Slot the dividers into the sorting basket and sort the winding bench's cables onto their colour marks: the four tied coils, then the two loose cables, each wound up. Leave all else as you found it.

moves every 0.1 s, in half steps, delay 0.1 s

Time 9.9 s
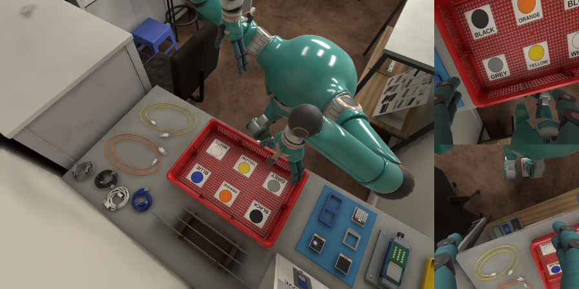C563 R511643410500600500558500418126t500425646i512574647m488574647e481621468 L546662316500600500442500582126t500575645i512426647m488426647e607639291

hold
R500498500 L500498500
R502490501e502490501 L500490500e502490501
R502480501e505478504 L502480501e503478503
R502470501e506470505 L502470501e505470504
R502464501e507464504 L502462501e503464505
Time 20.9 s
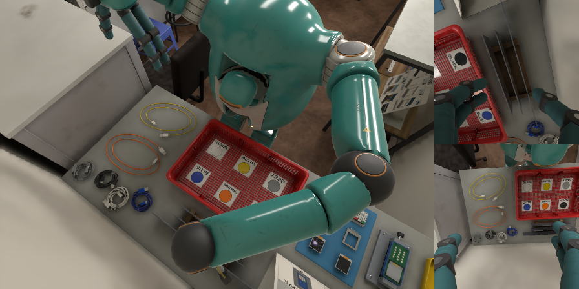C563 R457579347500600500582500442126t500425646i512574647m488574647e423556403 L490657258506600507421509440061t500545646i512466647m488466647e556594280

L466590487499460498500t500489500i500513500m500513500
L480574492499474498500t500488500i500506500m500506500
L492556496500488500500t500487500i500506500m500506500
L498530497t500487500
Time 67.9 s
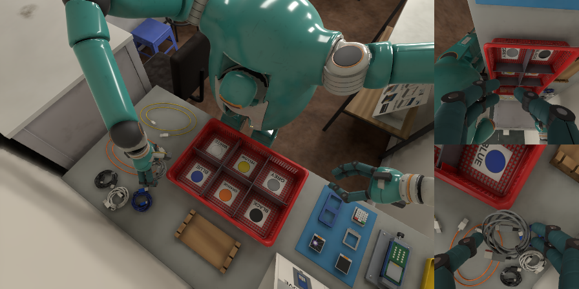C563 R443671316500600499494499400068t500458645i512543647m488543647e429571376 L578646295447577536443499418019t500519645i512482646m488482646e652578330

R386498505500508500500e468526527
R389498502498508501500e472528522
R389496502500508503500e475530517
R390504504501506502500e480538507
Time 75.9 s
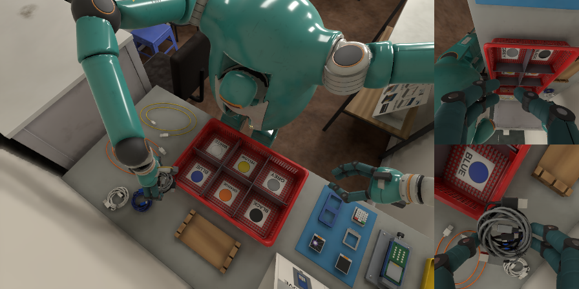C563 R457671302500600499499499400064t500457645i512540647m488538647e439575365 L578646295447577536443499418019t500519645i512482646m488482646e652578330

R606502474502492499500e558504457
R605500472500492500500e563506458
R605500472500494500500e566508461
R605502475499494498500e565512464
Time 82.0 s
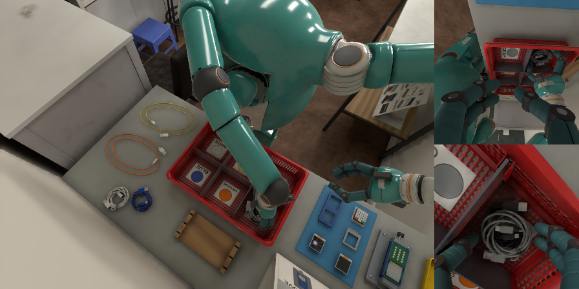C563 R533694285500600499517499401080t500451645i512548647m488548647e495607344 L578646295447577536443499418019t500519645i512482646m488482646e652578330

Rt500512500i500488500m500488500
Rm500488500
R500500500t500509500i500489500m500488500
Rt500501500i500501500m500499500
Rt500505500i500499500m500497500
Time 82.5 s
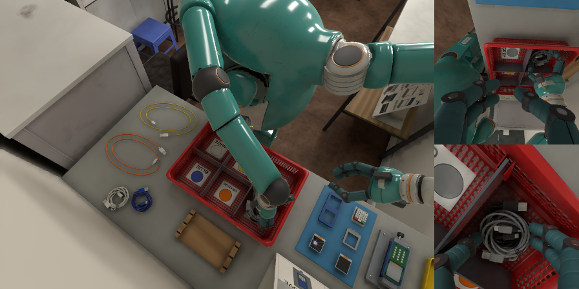C563 R533694285500600499517499401066t500457646i512539647m488541647e495607344 L578646295447577536443499418019t500519645i512482646m488482646e652578330

Rt500509499i500497499m500495499
Ri500495499m500494499
Rt500510499i500494499m500492499
Ri500493499m500491499
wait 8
R500476500
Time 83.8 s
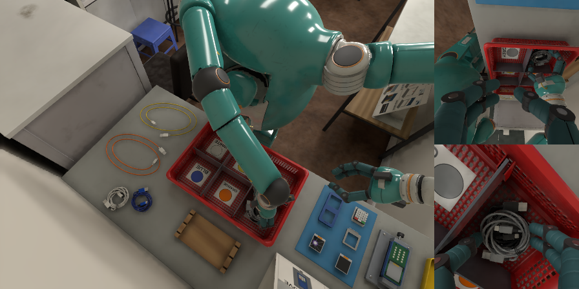C563 R533694285500600499517499401065t500458646i512539646m488541646e495607344 L578646295447577536443499418019t500519645i512482646m488482646e652578330

R502452499
R500432497
R500428500
R501438502e495454503
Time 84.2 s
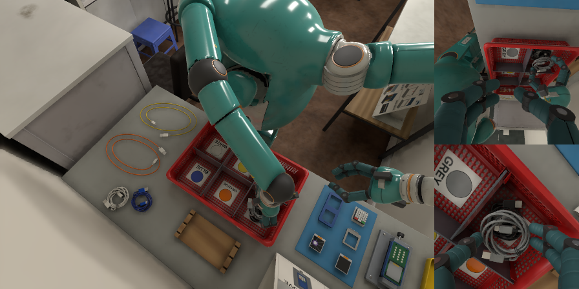C563 R533683285500600499517499401065t500458646i512539646m488541646e493601344 L578646295447577536443499418019t500519645i512482646m488482646e652578330

R501456502e500466503
R500476500
R500492500
hold
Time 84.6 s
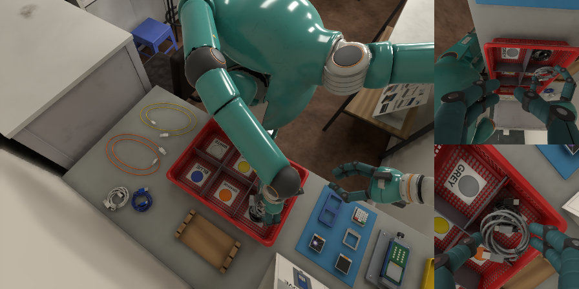C563 R533675285501600499517499402065t500458646i512539646m488541646e492593344 L578646295447577536443499418019t500519645i512482646m488482646e652578330

hold
hold
hold
R500502500
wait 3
R513500522
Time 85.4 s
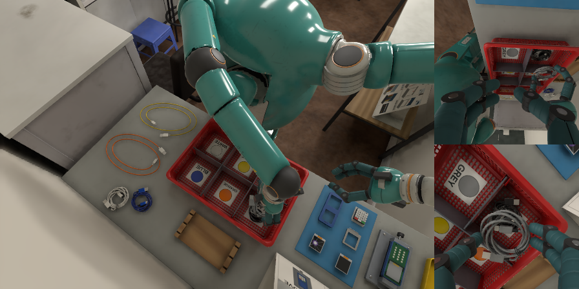C563 R533675285500600499517499401065t500458646i512539646m488541646e492594344 L578646295447577536443499418019t500519645i512482646m488482646e652578330

R529500545
R544498567
R552498578e511450512
R555502586e521452512
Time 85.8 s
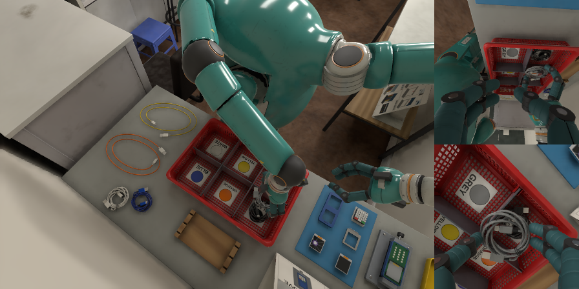C563 R539675294500600499517499402065t500458646i512539646m488541646e492588345 L578646295447577536443499418019t500519645i512482646m488482646e652578330

R549512580e522466511
R535534556e521496505
R519552531e518522497
R508560514e513534494
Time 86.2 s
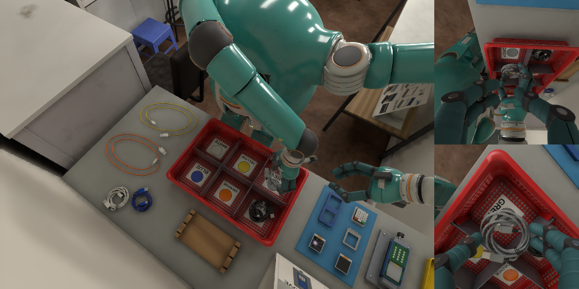C563 R549680310500600499517499401065t500458646i512539646m488541646e497583347 L578646295447577536443499418019t500519645i512482646m488482646e652578330

R501556504e510536493
R500546500e508530494
R500538500e507526495
R500534500e505524497
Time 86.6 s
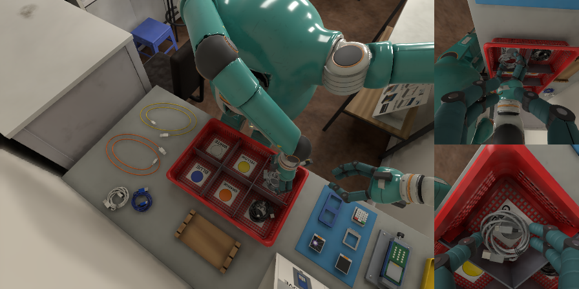C563 R550690311500600499517499401065t500458646i512539646m488541646e499588346 L578646295447577536443499418019t500519645i512482646m488482646e652578330

R499528498e506520498
R499518498
hold
hold
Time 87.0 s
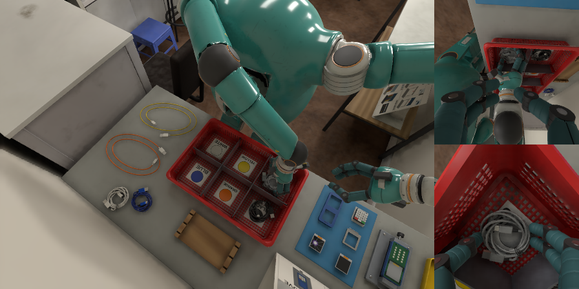C563 R550696311500600499517499401065t500458646i512539646m488541646e500593346 L578646295447577536443499418019t500519645i512482646m488482646e652578330

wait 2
Rt500507499i500496500m500494500
Rt500503500i500499500m500498500
Rt500499500i500501500m500501500
Rt500498500i500502500m500502500
Rt500497500i500503500m500503500
Rt500496500i500504500m500504500
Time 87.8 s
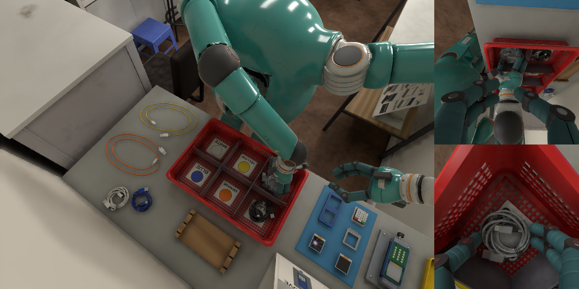C563 R550696311500600499517499401068t500456646i512541646m488543646e500593346 L578646295447577536443499418019t500519645i512482646m488482646e652578330

Rt500491500i500510500m500509500
Rm500507500
Rt500495500
hold
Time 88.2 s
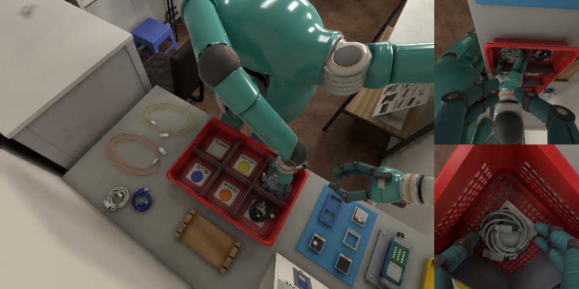C563 R550696311500600499517499401083t500449646i512549647m488550647e500593346 L578646295447577536443499418019t500519645i512482646m488482646e652578330

hold
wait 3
R500472500
R500440500
R497420500
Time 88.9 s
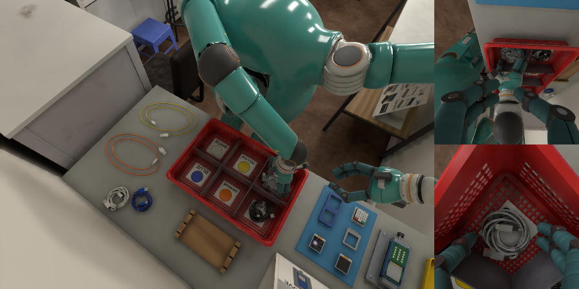C563 R550694311501600499517499402086t500448646i512551646m488551647e499591346 L578646295447577536443499418019t500519645i512482646m488482646e652578330

R493416500e481442511
R466422497500498500500e464442511
R437438493e442448511
R411466492502496499500e427466507
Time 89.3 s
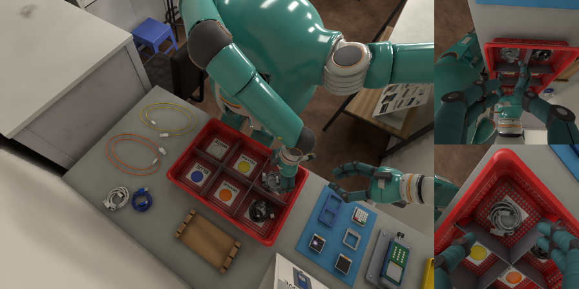C563 R546677311500600498518498402086t500448646i512551646m488551647e494579348 L578646295447577536443499418019t500519645i512482646m488482646e652578330

R398488491503496500500
R393498490501496502500
R390498487500496500500 L500498500
R387500489500496500500e419494518
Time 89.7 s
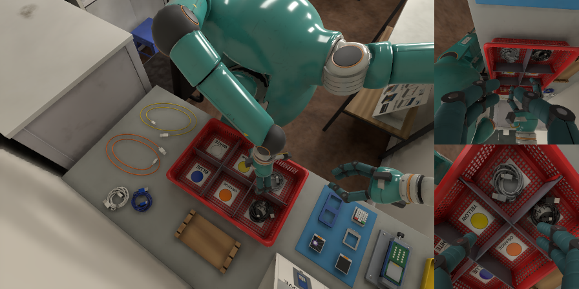C563 R523672309501600499521499402086t500448646i512551646m488551647e472573351 L578646295447577536443499418019t500519645i512482646m488482646e652578330

R387500492501496502500
R388500491501496502500
R390502489
R390500489500496500500e432504528
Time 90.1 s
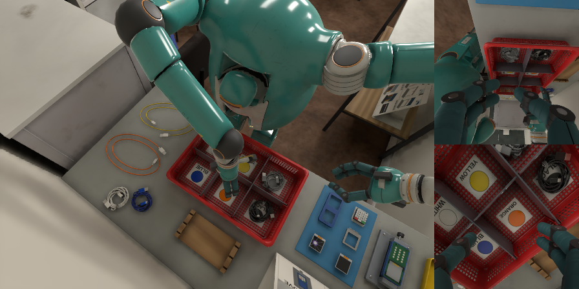C563 R502672307501600499523499403086t500448646i512551646m488551647e459573354 L578646295447577536443499418019t500519645i512482646m488482646e652578330

R394496492
R392498493501496502500
R389500492501496502500
R387502489500496500500e447516530
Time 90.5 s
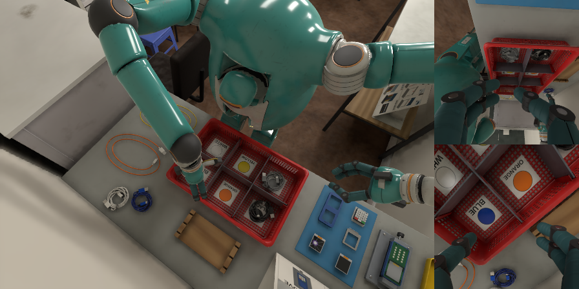C563 R478672305501600499526499403086t500448646i512551646m488551647e445575361 L578646295447577536443499418019t500519645i512482646m488482646e652578330

R389500488500496500500
R390500489498496501500
R391498491498496501500
R391500491501496502500e469522519
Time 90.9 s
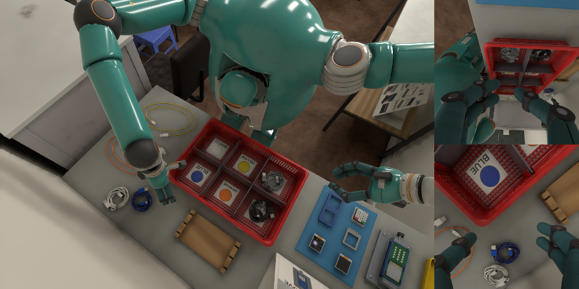C563 R454672303501600499529499404086t500448646i512551646m488551647e434580367 L578646295447577536443499418019t500519645i512482646m488482646e652578330

R390500489501496502500e476524514
R391500491e478528511
R392500493500496500500e481534508
R394512492500496500500e487544499
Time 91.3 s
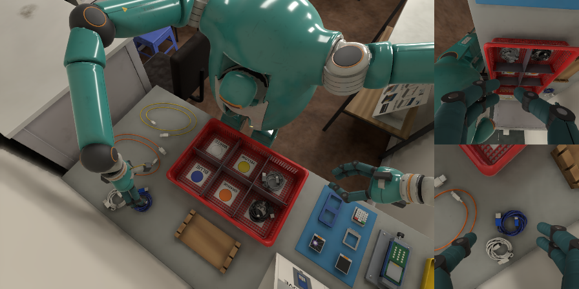C563 R430672301501600499532499405086t500448646i512551646m488551647e428585371 L578646295447577536443499418019t500519645i512482646m488482646e652578330

R401528491498496501500e496554491
R429558493e500562486
R459576497e504564485
R484578502e505556487
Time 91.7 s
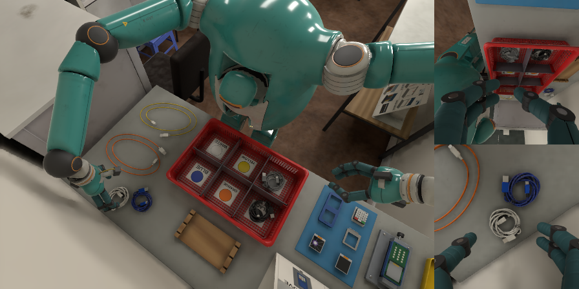C563 R410678299501600499534499406086t500448646i512551646m488551647e426596369 L578646295447577536443499418019t500519645i512482646m488482646e652578330

R494550499e506534491
R502528499e504518495
hold
hold
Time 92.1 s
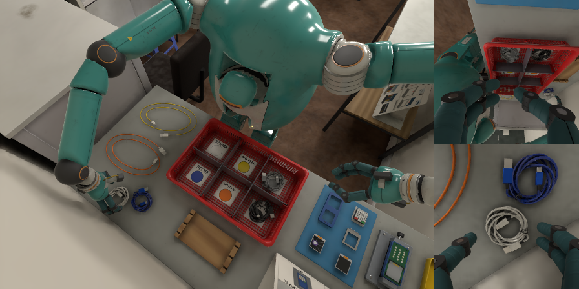C563 R408690299501600499534499406086t500448646i512551646m488551647e427605367 L578646295447577536443499418019t500519645i512482646m488482646e652578330

hold
R500516503
R501532504501498502500
R502536503
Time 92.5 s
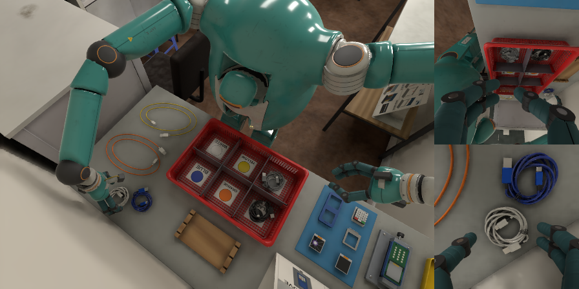C563 R408691300500600499534499406086t500448646i512551646m488551647e427606367 L578646295447577536443499418019t500519645i512482646m488482646e652578330

R502528499
R502518499
hold
hold
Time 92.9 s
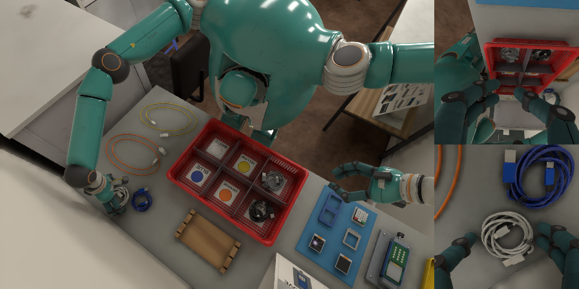C563 R408697300500600499535500406086t500448646i512551646m488551646e428610366 L578646295447577536443499418019t500519645i512482646m488482646e652578330

hold
Rt500510500i500491500m500491500
Rt500513500i500487500m500488500
Rm500488500
Ri500488500m500488500
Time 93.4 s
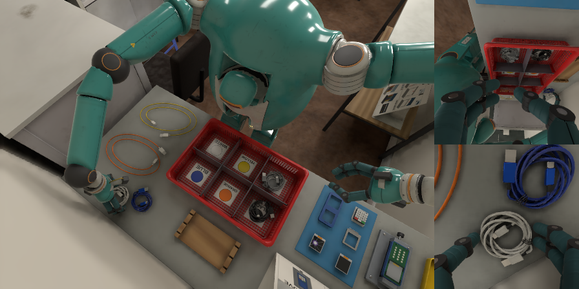C563 R408697300500600500535500406072t500454646i512543646m488544646e428610366 L578646295447577536443499418019t500519645i512482646m488482646e652578330

Rt500498500i500500501m500498500
Rt500502500i500498500m500496500
Rt500507500i500496500m500495500
Ri500497500
Rt500510499i500493499m500492499
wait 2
Ri500493500
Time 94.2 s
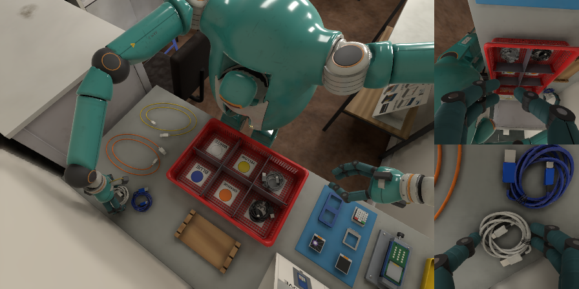C563 R408697300500600499535499406070t500455645i512541646m488543646e428610366 L578646295447577536443499418019t500519645i512482646m488482646e652578330

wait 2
R500472500
R502442499
R500418497e491440511
R504414502e492438513
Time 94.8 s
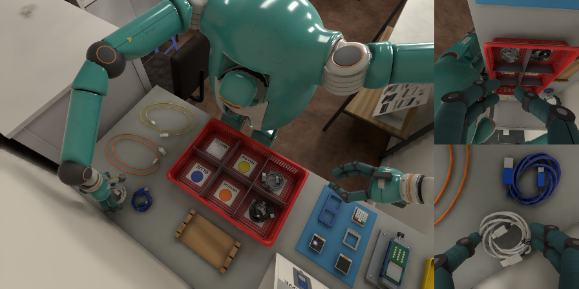C563 R408687300500600499535499406070t500455645i512541647m488542646e426603368 L578646295447577536443499418019t500519645i512482646m488482646e652578330

R520414511500502500500e487428524
R541422523e487422534
R566448539502504499500e486426539
R586472549502506499500e489434540
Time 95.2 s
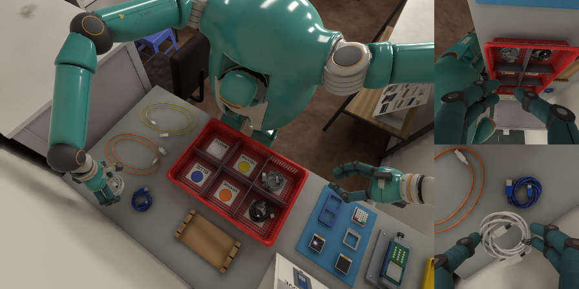C563 R414672303499600499534499406070t500455645i512541647m488542646e424591372 L578646295447577536443499418019t500519645i512482646m488482646e652578330

R595496555502506499500e493448532
R596498553499506498500e501452526
R598502553500506497500e506460515
R598502553502504499500e513462508
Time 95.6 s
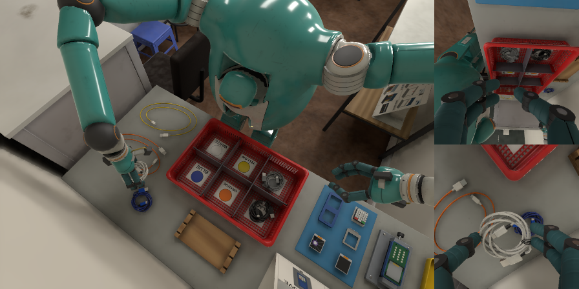C563 R438670316500600499529499404070t500455645i512541647m488542646e423575381 L578646295447577536443499418019t500519645i512482646m488482646e652578330

R597504551502504499500e517466500
R598500549500506500500e524466496
R596502550502506499500e528470488
R598498549502506499500e535468483
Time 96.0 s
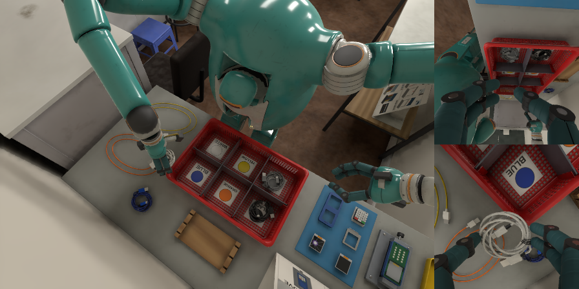C563 R458671327499600499525499403070t500455645i512541647m488542646e428568379 L578646295447577536443499418019t500519645i512482646m488482646e652578330

R598500553502506499500e539468480
R600500555500506500500e546470475
R598502556e551472472
R596504553500506497500e560474467
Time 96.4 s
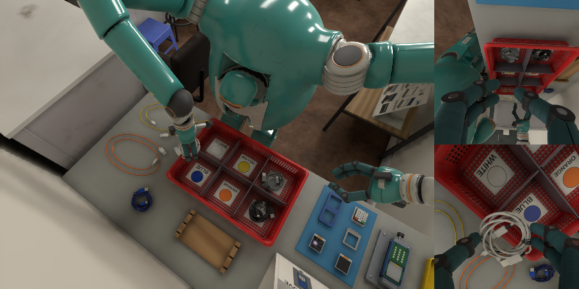C563 R480671338499600499522499402070t500455645i512541647m488542646e439561374 L578646295447577536443499418019t500519645i512482646m488482646e652578330

R589512547500506497500
R580526544502504499500
R553546531
R526562513500502500500
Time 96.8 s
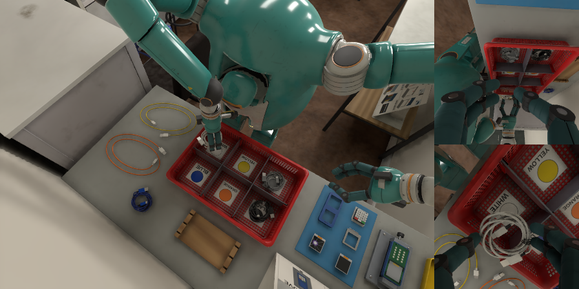C563 R495675347499600499519500402070t500455645i512541647m488542646e449559367 L578646295447577536443499418019t500519645i512482646m488482646e652578330

R510568503499502498500e527542459
R503564500e520544466
R501552502e513538474
R501540502
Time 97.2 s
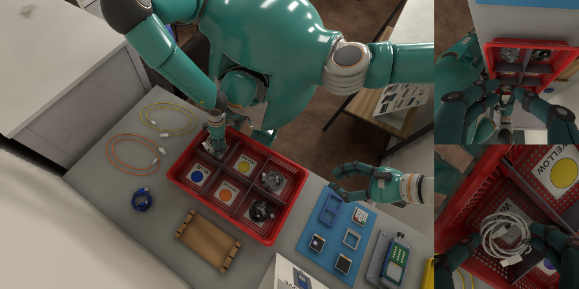C563 R497689348500600499518499402070t500455645i512541647m488542646e456567358 L578646295447577536443499418019t500519645i512482646m488482646e652578330

R499534498
R498530497
R499518498
hold
